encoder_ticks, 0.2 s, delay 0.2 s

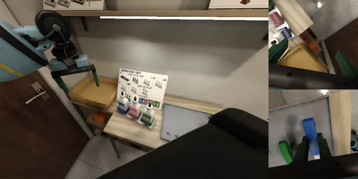R joints 59 125 -104 109 101 -37 -75, 49 -648 101, 0 0 -100, -78 63 0, 21. L joints 108 16 -72 84 -84 111 -110, 467 61 405, 0 0 -100, 0 100 0, 110. Torso joints 505. Base. Camera 109 -32 640, 71 -28 -65, -37 -93 0
2725,3465,861,3291,3196,1624,1196,21,3281,2235,1230,3001,1087,3308,791,110,505,0,0,2048

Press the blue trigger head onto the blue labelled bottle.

2686,3505,1049,3445,3147,1508,1277,0,3284,2235,1231,3001,1088,3309,793,110,504,0,0,2048
